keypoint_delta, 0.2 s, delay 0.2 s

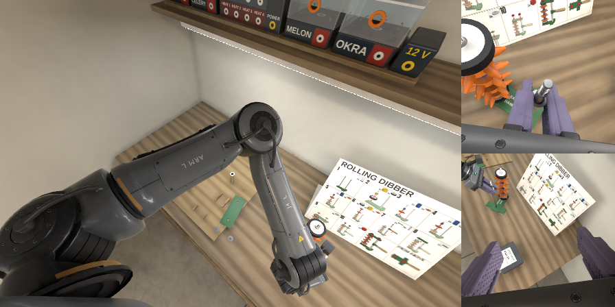R 535 286 -210, -9 69 72, 85 -32 42, 94. L 276 672 101, 67 70 23, 32 0 -95, 17. Base. Camera 839, 0 79 61, 100 0 0

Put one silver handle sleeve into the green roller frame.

R500500500 L500565500497500509504500491 B500500500
